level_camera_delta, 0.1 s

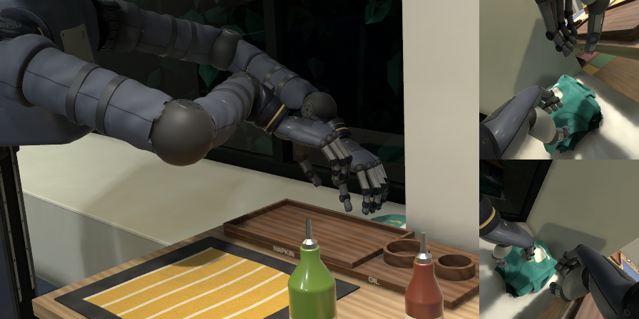R 130 440 1389, 22 98 2, 95 -21 -25, 26, tips 15 26 124, 21 67 125, 4 68 125, -13 68 122, -28 70 109. L 194 533 1480, 4 98 -18, -58 17 80, 40, tips 15 -19 124, 21 -74 125, 4 -75 125, -12 -75 122, -27 -76 110. Base. Camera 652, -2 27 96, 100 7 0

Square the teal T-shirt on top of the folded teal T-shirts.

R500500500500500500499t500500500i500500500m500501500r500499500l500500500 L488512488502498500501t500500500i500500500m500500500r500500500l500500500
